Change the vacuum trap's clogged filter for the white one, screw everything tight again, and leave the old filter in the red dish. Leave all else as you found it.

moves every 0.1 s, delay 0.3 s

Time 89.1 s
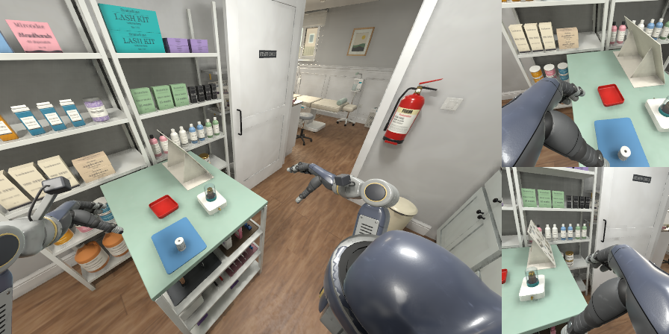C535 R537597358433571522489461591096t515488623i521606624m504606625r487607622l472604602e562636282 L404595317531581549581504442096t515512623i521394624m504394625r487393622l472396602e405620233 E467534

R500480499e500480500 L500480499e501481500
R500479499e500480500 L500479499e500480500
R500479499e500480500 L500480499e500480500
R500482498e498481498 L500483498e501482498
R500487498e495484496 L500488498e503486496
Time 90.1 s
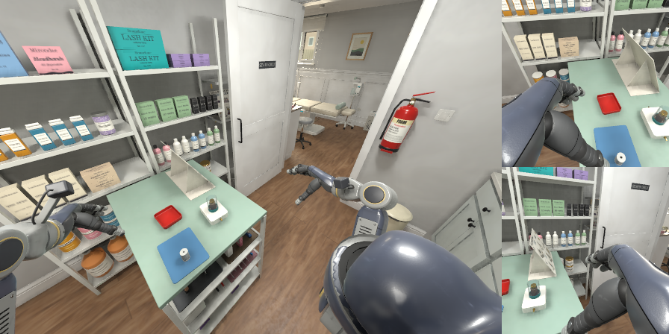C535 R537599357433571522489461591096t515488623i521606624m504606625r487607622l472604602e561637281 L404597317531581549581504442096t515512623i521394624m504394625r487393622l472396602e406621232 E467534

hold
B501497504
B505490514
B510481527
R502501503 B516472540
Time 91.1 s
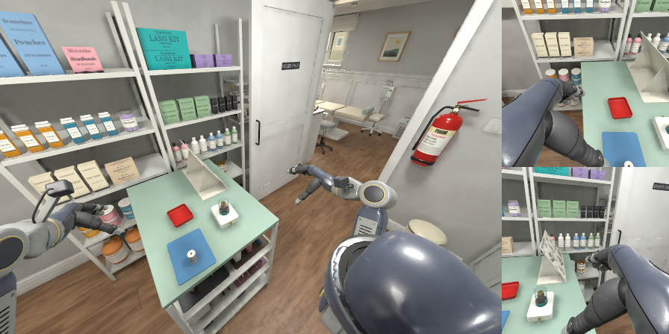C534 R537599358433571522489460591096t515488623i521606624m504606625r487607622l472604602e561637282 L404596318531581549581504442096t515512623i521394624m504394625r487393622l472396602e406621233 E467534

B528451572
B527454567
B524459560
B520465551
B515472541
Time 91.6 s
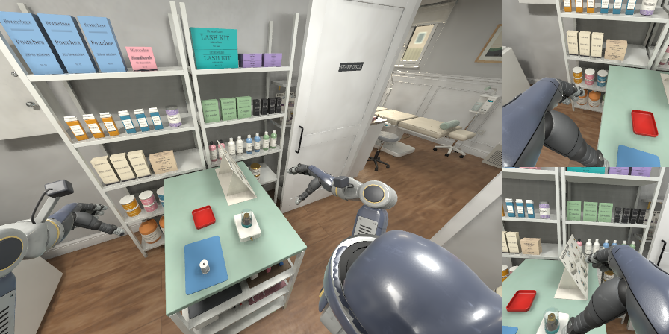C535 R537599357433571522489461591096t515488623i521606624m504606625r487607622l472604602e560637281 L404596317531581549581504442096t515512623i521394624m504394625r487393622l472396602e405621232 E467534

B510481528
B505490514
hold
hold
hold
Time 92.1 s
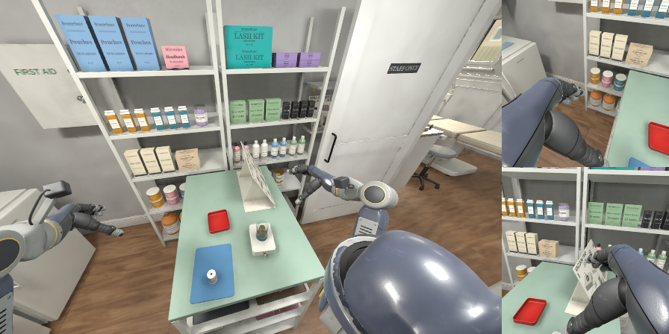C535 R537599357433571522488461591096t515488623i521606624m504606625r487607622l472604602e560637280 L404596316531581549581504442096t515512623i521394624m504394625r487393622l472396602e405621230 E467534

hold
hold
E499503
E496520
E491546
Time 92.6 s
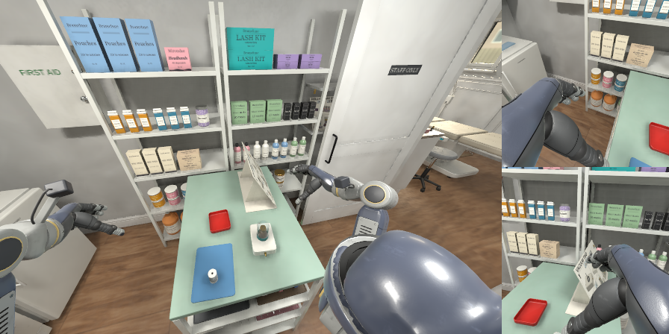C535 R537599358433571522489461591096t515488623i521606624m504606625r487607622l472604602e561637281 L404596317531581549581504442096t515512623i521394624m504394625r487393622l472396602e406621232 E467534

E487565
E487564
E492543
hold
hold
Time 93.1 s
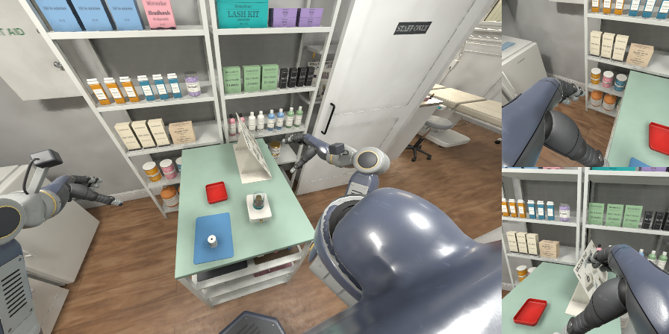C548 R531593361432571519485461591096t515488623i521606624m504606625r487607622l472604602e558631286 L400590314529581551584504446096t515512623i521394624m504394625r487393622l472396602e406615230 E464547

hold
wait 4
Rr500498500
Ri501500500m501500500r500475500l501490505
Ri502500500m502500500r501445484l504460505
Ri502500500r502441458l507438483
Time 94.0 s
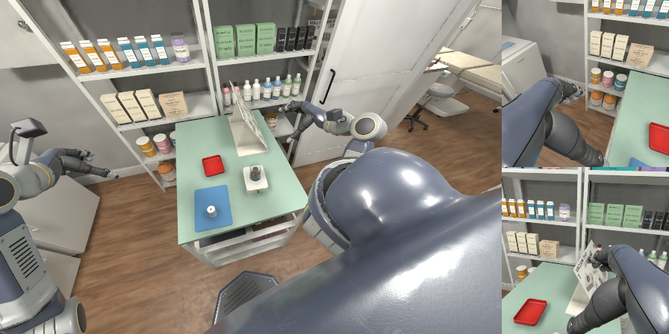C552 R529591362432571518483461590096t515488623i521606624m504606625r487606622l472604602e558629287 L399589314529581551584504447096t515512623i521394624m504394625r487393622l472396602e406613229 E464552

Rr502463446l506449456
Rr501488463l503477457
Rl500498474
Rr500501497l500500494
R499502499500500499500t500504501i500492501m500495500r501501499l500501496
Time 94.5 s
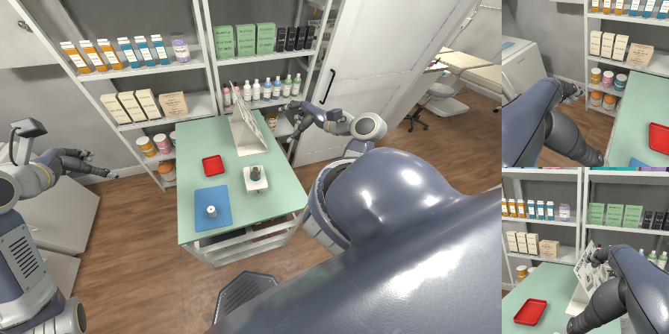C552 R529591362432571518483461590096t515488623i523606624m506606625r490540570l479538569e558629287 L399589314529581551584504447096t515512623i521394624m504394625r487393622l472396602e406613229 E464552

R494512501497502495500
R488524503494504491500t500504501m500495500
R481535505492505486500t500505501m500495500
R477543507490507483500t500513502i500495501m500495500r500500498l501500499
R476546508490508482500t500503500i501500500m500498500r499500500l501500500
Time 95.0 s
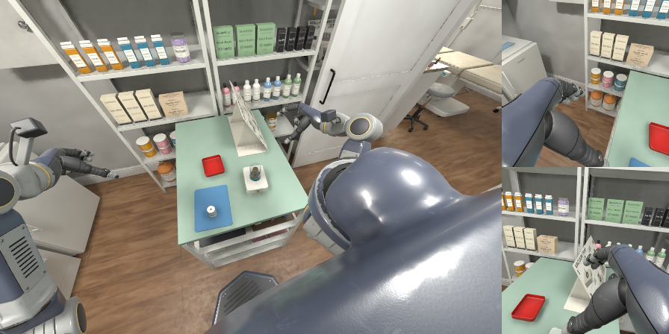C552 R526599363440578516484468593092t515492624i523597625m506601625r491541567l478539560e556630286 L399589314529581551584504447096t515512623i521394624m504394625r487393622l472396602e405613229 E464552

R476546508491508481500t500511501i500494501m500494500r500500499l500500499
R477547508492508481500t500496499i500502500m501500500r500500501l500500501
R477547508493509481500
R477547509493509481500i500504499m500503500e495499507
R478544508494508482500e498497512
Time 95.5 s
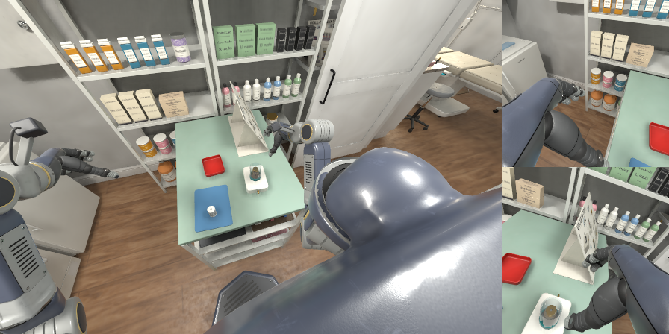C552 R515623367469595508489488599076t515502625i523594626m506594625r490541566l479539559e549632284 L399589314529581551585504447096t515512623i521394624m504394625r487393622l472396602e406613229 E464552

R483535506496507485500
R488524504498505490500
R494512502499502495500
hold
R501499498
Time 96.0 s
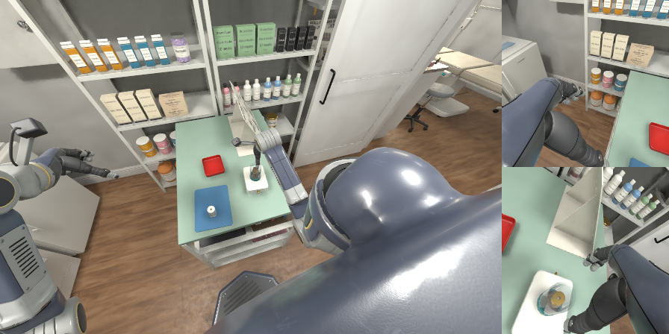C552 R506645371499600500501500600086t515497625i523598625m506597625r490541567l479539560e546631288 L399589314529581551585504447096t515512623i521394624m504394625r487393622l472396602e406613229 E464552

hold
hold
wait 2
R500500498
hold
hold
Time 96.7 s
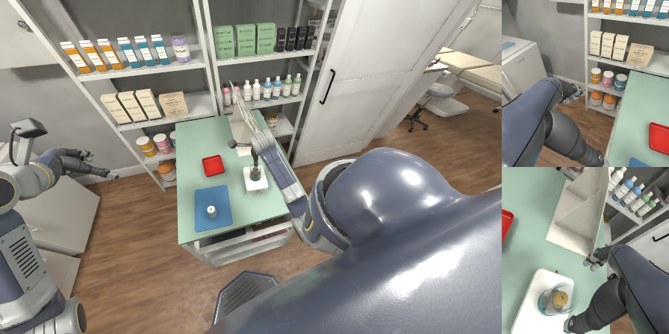C552 R505646371500600500501500600086t515497625i523598625m506597625r490541567l479539560e546631289 L399589314529581551584504447096t515512623i521394624m504394625r487393622l472396602e406613229 E464552

R501499499500502500500i500499500m500499500
R501502499500513500500t500504500i500497500m500498500r500500499
R500506499500525500500t500520501i500490501m500490500r500500498l500500498
R499510498500537500500t500503500i500498500m500498500r500500499l500500499
R500513498500546500500t501519499i500489500m500489499r500500498l500500498
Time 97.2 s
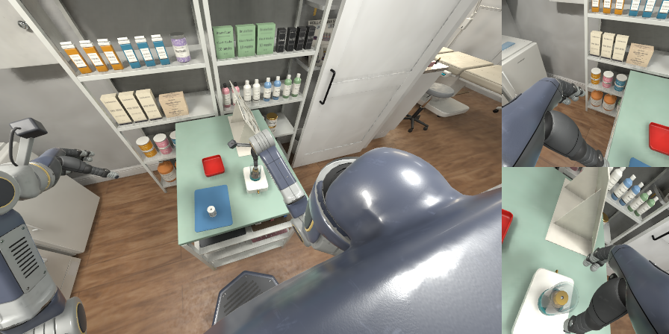C552 R505647371500600500515500599081t515499625i523595625m506596625r490541566l479539560e545631289 L399589314529581551584504447096t515512623i521394624m504394625r487393622l472396602e406613229 E464552

R500513498500550499500t500492499i500502500m500502500r500500501l500500501e481488532
R500512499500549499500i500503500
R500508499500538500500
R500505498500525500500
R501504498500520500500t500499500
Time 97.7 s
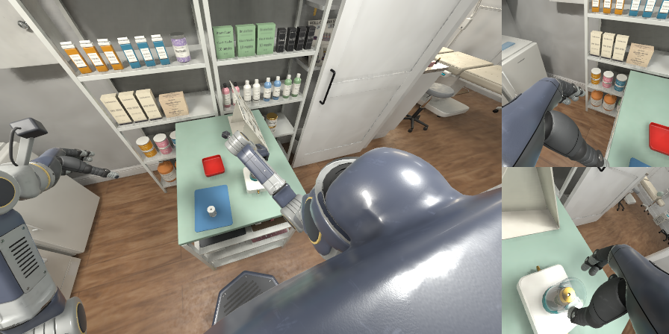C552 R505653371500600500580500559071t515505625i523591626m506591625r490540566l478539559e536627302 L399589314529581551585504447096t515512623i521394624m504394625r487393622l472396602e406613229 E464552

R501504499500519500500e482495506
R500505500500519500500e470498498
R500509499500523500500e461496494
R500514498500529500500e460491499
R500517498500530500500e467487505
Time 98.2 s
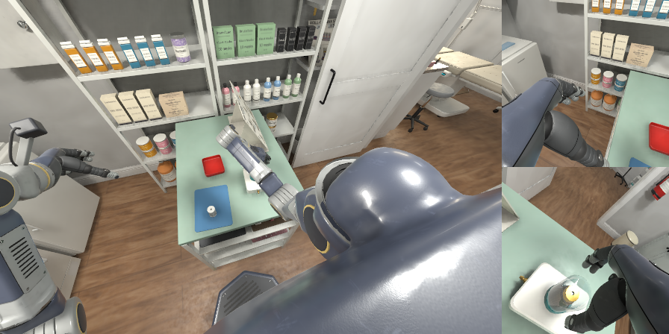C552 R505657371500600500599500516077t515501625i523593626m506593625r490541566l478539560e525624305 L399589314528581551585504447096t515512623i521394624m504394625r487393622l472396602e406613229 E464552

R500516498500526500500e478486510
R501510499500517500500
hold
L501499498
R501499498
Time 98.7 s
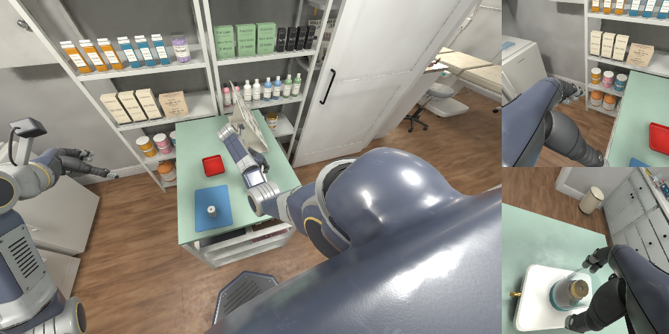C552 R505664370500600499596500473077t515501625i523593626m506593625r490541566l478539560e511618307 L399589314529581551584504447096t515512623i521394624m504394625r487393622l472396602e406613229 E464552

Rm500499500
Rt500504500i500497500m500495500
hold
Rt500504500i500496500m500495500
Rt500504500i500496500m500495500
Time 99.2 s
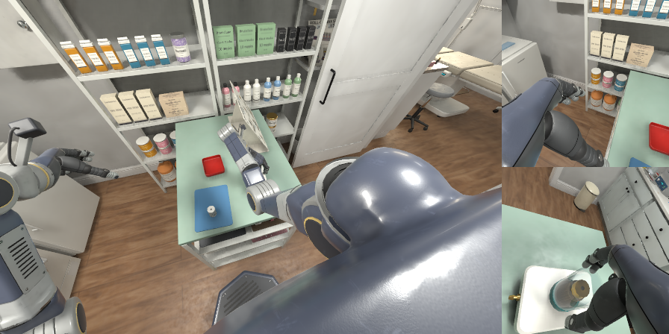C552 R505664370500600499596500473075t515501625i523592626m506591625r490541566l478539560e511618307 L399589314529581551584504447096t515512623i521394624m504394625r487393622l472396602e406613229 E464552

Rt500504500m500495500
Rt500504500i500496500m500495500
Rt500504500i500496500m500495500
Rt500504500i500496500m500495500
Rt500504500i500496500m500495500
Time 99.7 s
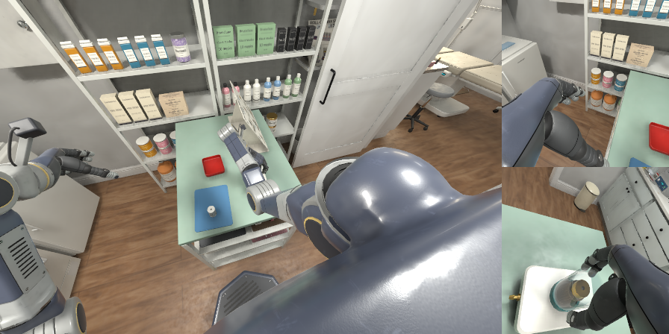C552 R505664370500600499596500473062t515508625i523586626m506583625r490541566l478539560e511618307 L399589314529581551584504447096t515512623i521394624m504394625r487393622l472396602e406613229 E464552

Rt500504500i500496500m501500500
Rt500504500i500496500
Rt500499500i500495500m500501500
R501501500501495500500t500506499i500497499m500496499
R501503500501488500500t501519497i499491499m499489498r500500497l501500498
R501502499500479500500t502532493i499485498m499484496
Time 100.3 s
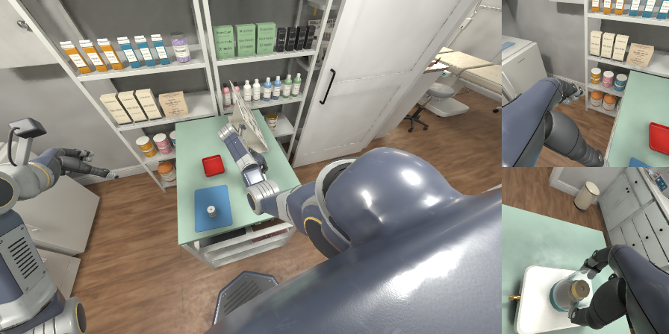C552 R505664370500600499596500473053t515513625i524580626m507581626r490541566l478539560e511618307 L399589314529581551584504447096t515512623i521394624m504394625r487393622l472396602e406613229 E464552

R501501499500469500500t502534491i499483497m500484495r500500497l501500497
R501501500500474500500t498535491i499481497m501483496r500500497
R501501501500487500500t496534491m501484496l500500498
Rt495534491r500500497l500500498
Rr500500497l500500498
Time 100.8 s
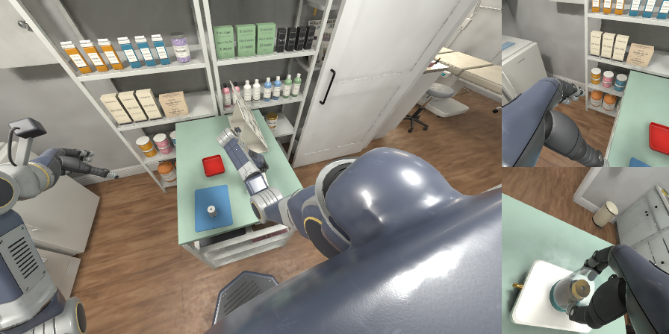C552 R505665370500600500599500510048t520515624i523579625m505577625r490540562l479539557e516625300 L399589314529581551584504447096t515512623i521394624m504394625r487393622l472396602e406613230 E464552

hold
R501500500500494500500t497534490i500481496m501483495r500501497l500501498
R501498500500487500500
R501498500500473501500
R501498500501458501500i499482497r499501499l500501498
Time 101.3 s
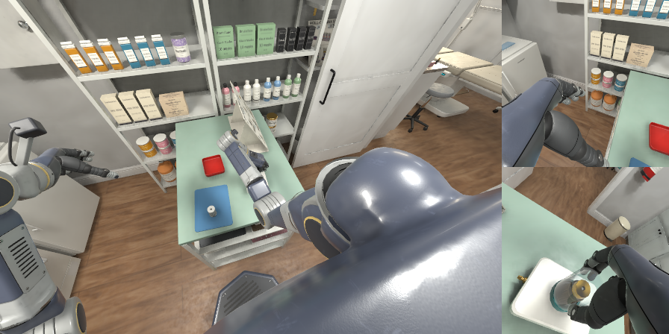C552 R505664370500600500599500517048t517515624i523579625m505577625r491541558l479540554e517626299 L399589314529581551584504447096t515512623i521394624m504394625r487393622l472396602e406613229 E464552

R501498499501450500500
R501498498500447500500
R500499498500447500500t504536491i497484497r500501499
R500499498500449500500
R501499499500450500500
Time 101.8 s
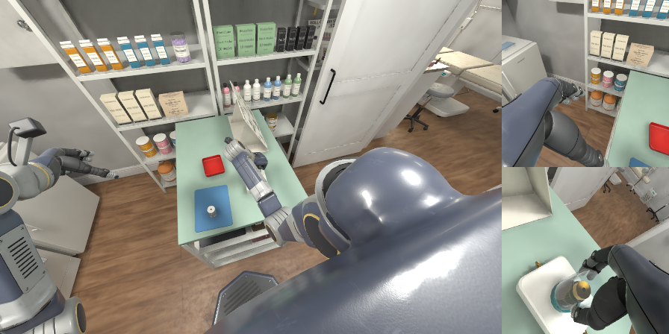C552 R505664370500600500567500574048t512515624i525577625m507578625r490542557l478541551e530633283 L399588314529581551584504447096t515512623i521394624m504394625r487393622l472396602e406613229 E464552

R501499499500450501500t505535491e514501492
R501499499500450501500e517499505
R501499499500449501500
R501500499500449501500e513495525
R501500499500448500500
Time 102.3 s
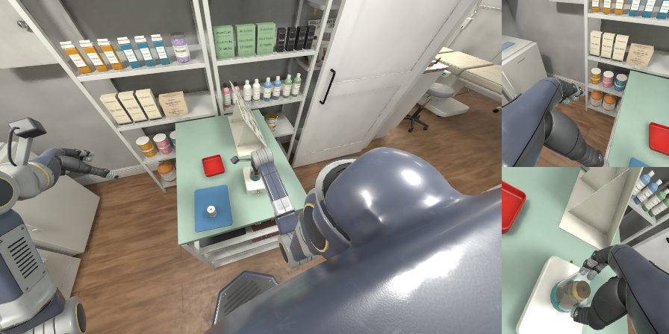C552 R505664370500600500477500597048t513515624i524578625m506578625r490543556l478541551e538635276 L399589314529581551584504447096t515512623i521394624m504394625r487393622l472396602e406613229 E464552

R501500499500447500500
R500500499499447500500
R501500498499447500500
R501500498499447500500
R501500499500447500500
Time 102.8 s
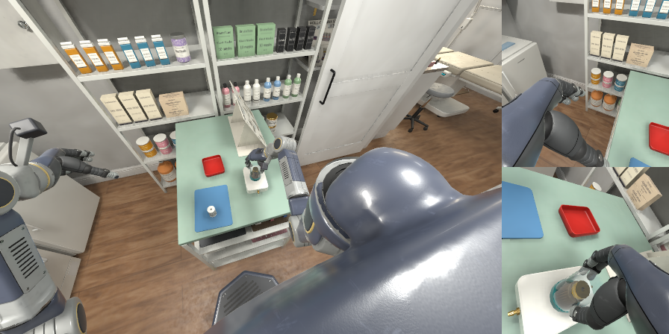C552 R505664371500600501406500534048t514515624i524578625m506577625r490543556l478541551e545629294 L399589314529581551584504447096t515512623i521394624m504394625r487393622l472396602e406614229 E464552

R501500498500447500500t505535490
R501500498500447500500
R501500499500447499500
R501500499500447499500
R501501498500447500500
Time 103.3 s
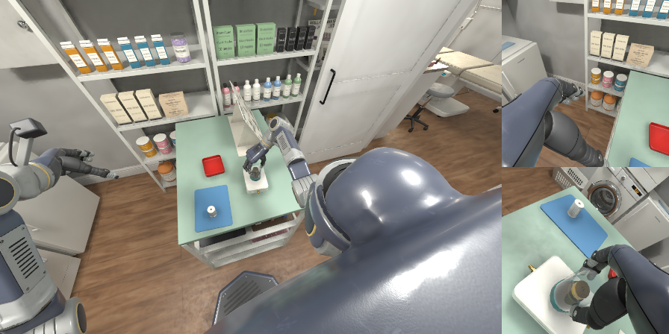C552 R505664370500600500422500438048t514515624i524578625m506578625r490543556l478541551e544613320 L399589314529581551585504447096t515512623i521394624m504394625r487393622l472396602e406614229 E464552

R501500498500456500500
R501500499500477500500
R502500499500493500500
hold
hold
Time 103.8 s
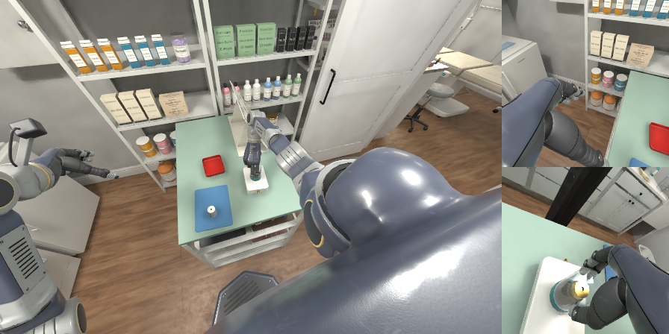C552 R505664370500600499500499400048t516515624i524578625m506578625r490543556l478541551e532600331 L399589314529581551585504447096t515512623i521394624m504394625r487393622l472396602e406614229 E464552

Rt501522496i499489498m500489497
R502501499501502500500t500504500i500498500m500498500
R502500499501507500500t500499500i500501500m500501500
R501500499500516500500t501498500i500502500m500502500
R501500499500532500500t502497500i500503500m500503500
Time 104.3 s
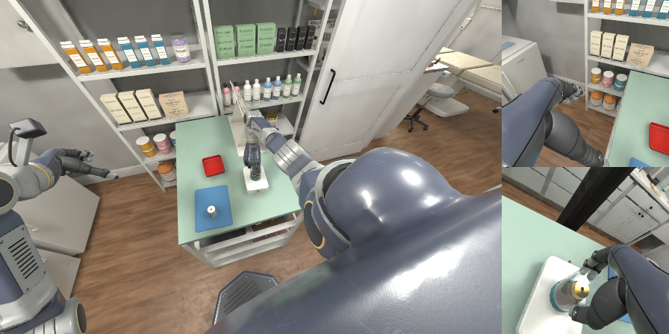C552 R505664370500600500501500400049t515514624i524579625m506578625r490543556l478541551e532600331 L399589314529581551584504447096t515512623i521394624m504394625r487393622l472396602e406614229 E464552

R501500499501546500500t502493500i500506500m500506500r500499501l500499501e528522484
R501499498501552500500t500488500i500512500m500513500r500497503l501498503
R500498498500553500500t499492500i500509500r500498506l501498505
R500499498500554501500t499497500i500503500m500504500
R500499498500554500500r500500503
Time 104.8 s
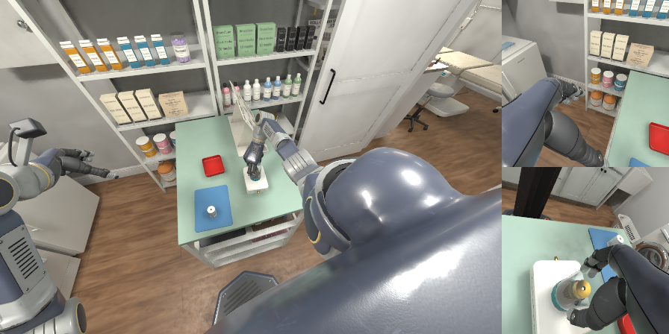C552 R505664370501600500440500420066t516506624i524587626m506587626r490541557l478540552e543609323 L399589314529581551584504447096t515512623i521394624m504394625r487393622l472396602e406613229 E464552

R499499499500553500500t500501500r500500502l500500502
R499499499501553500500r500500502
R500499498500553500500r500500502l500500502
R500499498500553500500r500500502l500500502
R500500499500553500500r500500502
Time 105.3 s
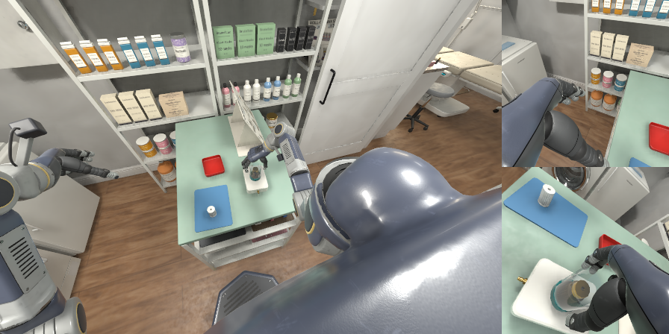C552 R505664370500600500400500509072t515503624i524590626m506591626r490540563l479539557e546627298 L399589314529581551584504447096t515512623i521394624m504394625r487393622l472396602e406614229 E464552

R499500499500552500500l500500501
R499499499501550499500r500500501
R499499499501549499500
R499500499500548500500e487502493
R499500499500548500500
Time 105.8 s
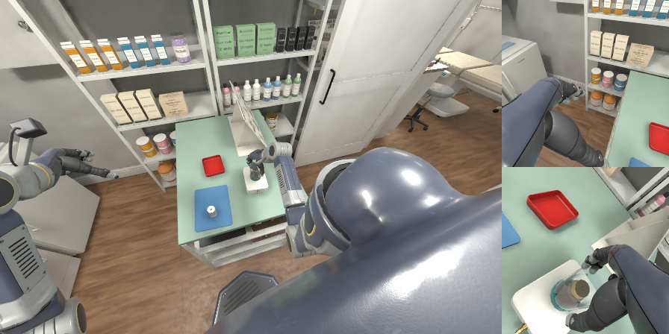C552 R505664371500600499454500589072t515503624i524590626m506591626r490540566l478539559e539634277 L399589314529581551584504447096t515512623i521394624m504394625r487393622l472396602e406614229 E464552

R498500499500549499500e486498516
R499500500500552499500
R499500499499553499500
R499499499499553499500
R499499499499553499500
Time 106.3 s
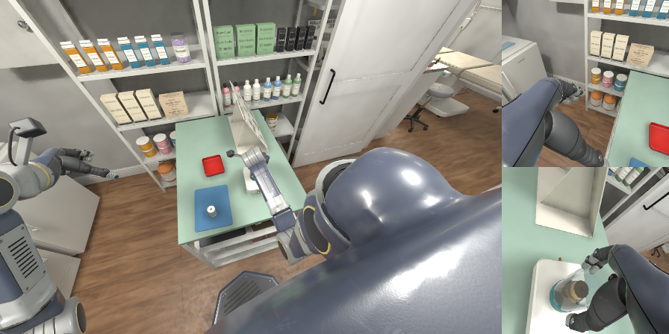C552 R505664370499600500546500589072t515503624i524590626m506591626r490540566l478539559e532634280 L399589314529581551585504447096t515512623i521394624m504394625r487393622l472396602e406613229 E464552

R499499499499553499500
R499499499499553499500
R499498499499553500500
R499498498499539500500
R499498498499517500500
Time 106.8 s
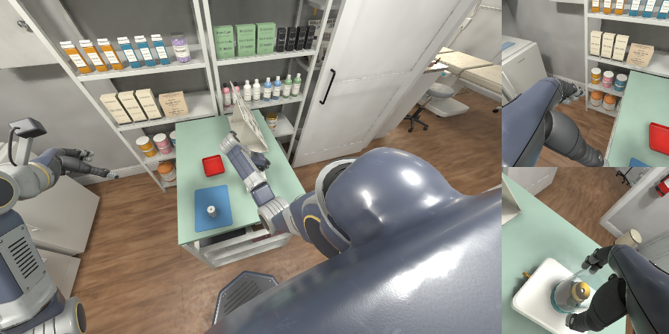C552 R506664371500600501600500508072t515503624i524590626m506591626r490540566l478539559e516625300 L399589314529581551585504447096t515512623i521394624m504394625r487393622l472396602e406613229 E464552

hold
hold
hold
hold
Rt500505500i500496500m500495500
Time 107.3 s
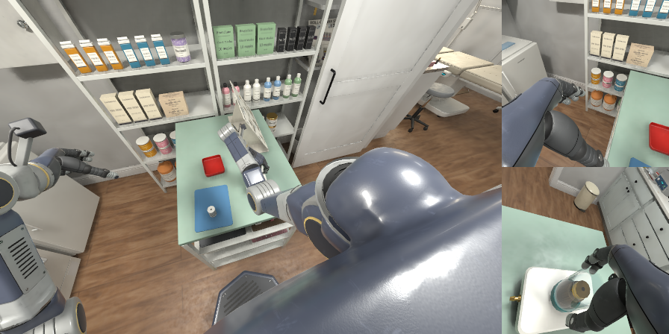C552 R505664370500600500596500472072t515503624i524590626m506591626r490540566l478539559e511618307 L399589314529581551584504447096t515512623i521394624m504394625r487393622l472396602e406613229 E464552

hold
Rt500505500i500496500m500495500
Rt500504500i500496500m500495500
Rt500504500i500496500m500495500
Rt500504500i500496500m500495500
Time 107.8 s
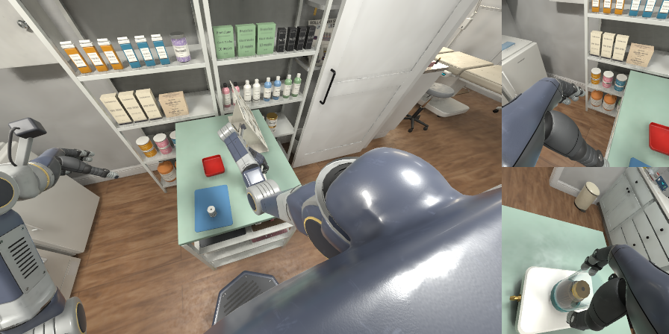C552 R505664370500600500596500473063t515508624i524586626m506586626r490540566l478539559e511618307 L399589314529581551584504447096t515512623i521394624m504394625r487393622l472396602e406613229 E464552

Rt500504500i500495500m500495500
Rt500504500i500495500m500495500
Rt500504500i500495500m500499500
Rt500505500i500498500m500497499
Rt501515498i499494499m500492498r500501498l501501498
Rt502524495i499489498m500488496r500500497
R501499499500498500500t502526495i499488498m500487497r500500497l501501497
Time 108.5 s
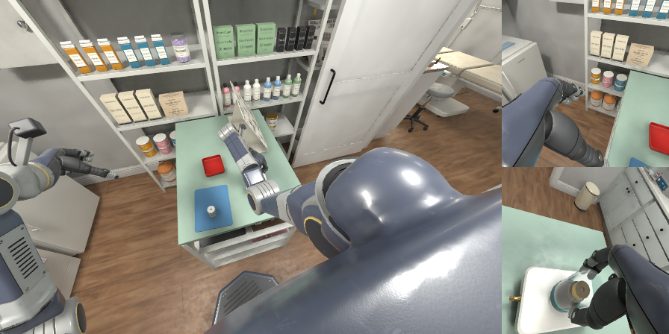C552 R505664370500600500596500473050t515514624i524579626m506579625r490540565l478539559e511618307 L399589314529581551584504447096t515512623i521394624m504394625r487393622l472396602e406613229 E464552

R501498499500492500500t501527495i499486498m500485497r500500497
R501498499500482500500r500500497l500500498
R501498499501466500500m500485496r500500497l500500498
R501499499501453500500t501527494r500500497l500500498
R501499499500448500500
R501499499500447500500t502527494i498487498m500486496r500501497l500501498
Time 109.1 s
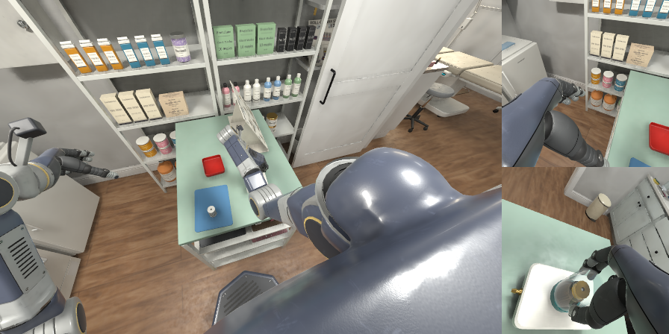C552 R505664370500600500600500502048t515515625i524578625m506578626r490540561l479540555e515623301 L399589314529581551584504447096t515512623i521394624m504394625r487393622l472396602e406613229 E464552

R501499499500447500500
R501499499500447500500
R501499499500448500500r499501499l500501498
R501499499500450500500
R501500499501450501500e515502486
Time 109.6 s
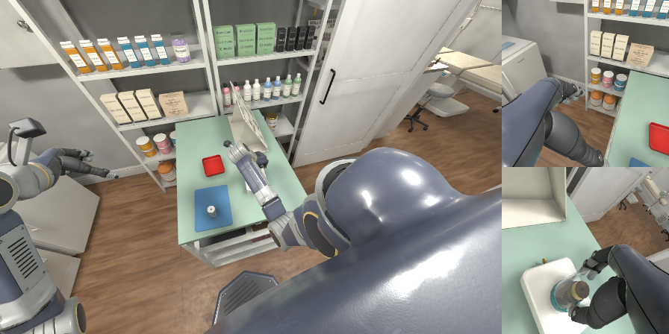C552 R505664370500600499551501586048t516514625i524578625m506578625r490541557l479541552e531633282 L399589314529581551584504447096t515512623i521394624m504394625r487393622l472396602e406613229 E464552

R500500499501449501500t500527494r500501499e516500497
R501500499500450501500e515498509
R501500499499450500500
R501500499500448500500
R501500499500447501500
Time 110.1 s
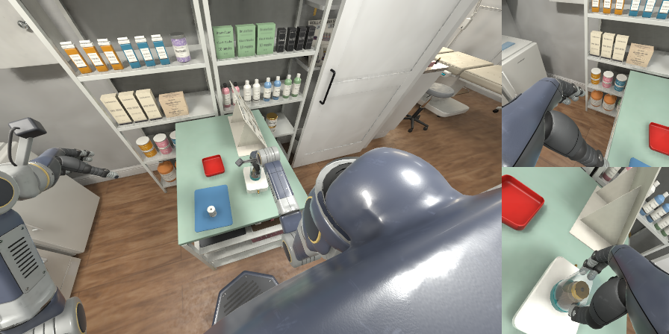C552 R505664370500600500451500587048t516515624i524578625m506578625r490543556l478542550e539635277 L399589314529581551584504447096t515512623i521394624m504394625r487393622l472396602e406613229 E464552

R501500499499447501500
R501500499499447500500
R501500499499447500500e514474552
R501500499499446500500
R501501499499446500500
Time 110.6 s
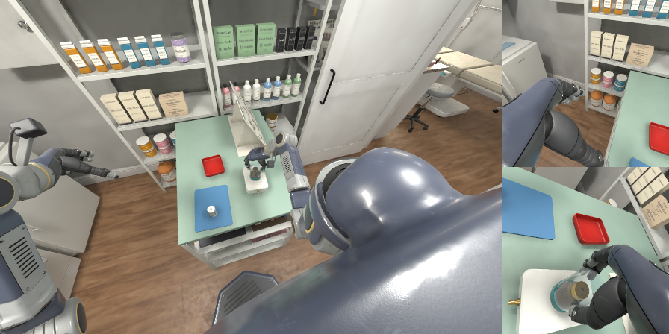C552 R505663370500600500401500515048t516515624i524578625m506578625r490543556l478542550e545628297 L399589314529581551584504447096t515512623i521394624m504394625r487393622l472396602e406614229 E464552

R501501499500447500500
R501501499500447500500
R500501499499447499500
R500501499499447499500
R501501499500448499500
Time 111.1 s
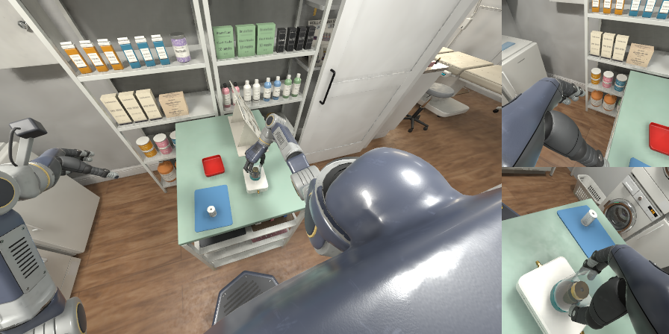C552 R505663371499600501436500424048t516515624i524578625m506578625r490543556l478542550e544611322 L399589314529581551585504447096t515512623i521394624m504394625r487393622l472396602e406614229 E464552

R501500499500465499500
R500501499500486499500
R501501499
hold
Rt499523495i499489498m500488497
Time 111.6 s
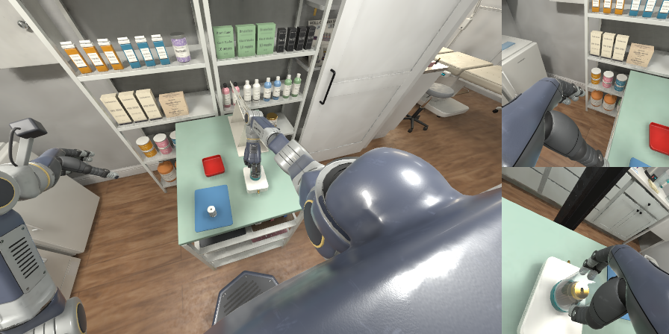C552 R505663371500600500502500400048t516515624i524578625m506578625r490543556l478542550e533599331 L399589314529581551585504447096t515512623i521394624m504394625r487393622l472396602e406614229 E464552

Rt500510499i500495499m500495499
R500501499500501499500t501499500i500501500m500501500
R500500499500506499500t501498500i500502500m500501500
R500500498500513500500t501497500i500503500m500502500
R500500498500528500500t500496500i499503500m500503500
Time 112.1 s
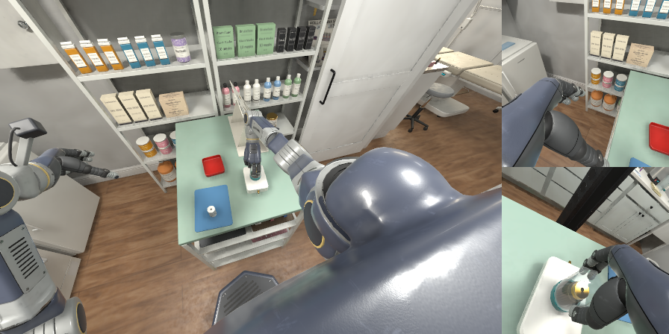C552 R505663371500600500502500400050t515514624i524579625m506580625r490543556l478542550e532599331 L399589314529581551584504447096t515512623i521394624m504394625r487393622l472396602e406613229 E464552

R501499499500544499500t500491500i499509500m500510500r500500503l500499503
R501499498500551500500t499491500i500509500r500499504e529527477
R501499498500553500500t499494500i500506500r500498507l501498506
R501499498500553500500l500499503
R500499498500553500500r500500504l501498503
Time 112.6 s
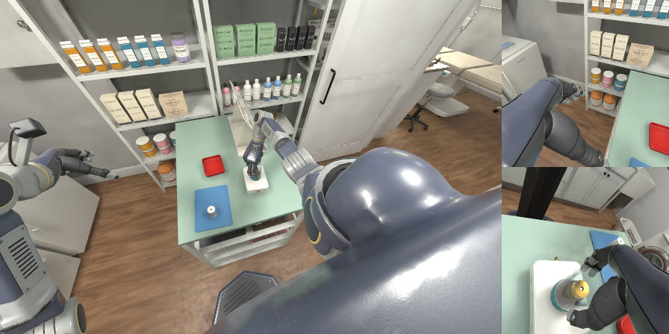C552 R505664370500600500444500417069t515505624i524589625m506589625r490542558l478541553e542608324 L399589314529581551584504447096t515512623i521394624m504394625r487393622l472396602e406613229 E464552

R499499498500553500500r500500502l501499503
R499499498500553500500r500500502
R500499499500553500500t500501500
R500499499500553500500r500500501l500500501
R500499498501553499500
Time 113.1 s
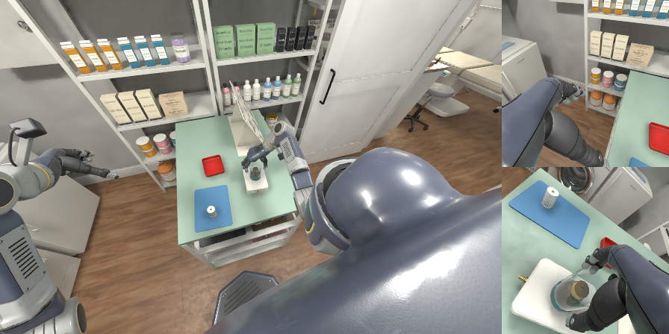C552 R505663370500600499400500505073t515503624i524590625m506591625r490541565l479539558e547627300 L399589314529581551584504447096t515512623i521394624m504394625r487393622l472396602e406613229 E464552

R499500498501553499500
R499500499500552500500
R499499499500550500500
R499499499500550499500e486502492
R499500499500550499500
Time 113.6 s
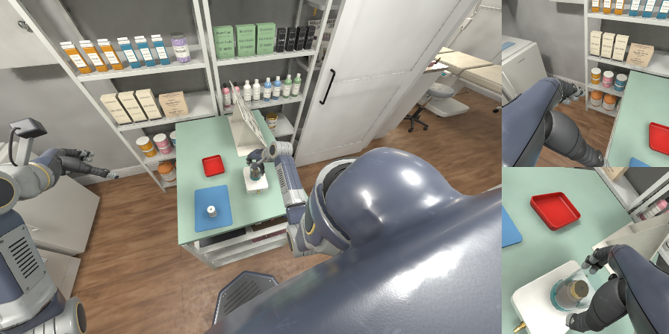C552 R505663370499600499460500592072t515503624i524590625m506591625r490541566l479539559e539634278 L399589314529581551584504447096t515512623i521394624m504394625r487393622l472396602e406613229 E464552

R498501499500551499500e485498515
R499500500500553499500
R498500499500553499500
R499499500500553499500
R499499500499553499500
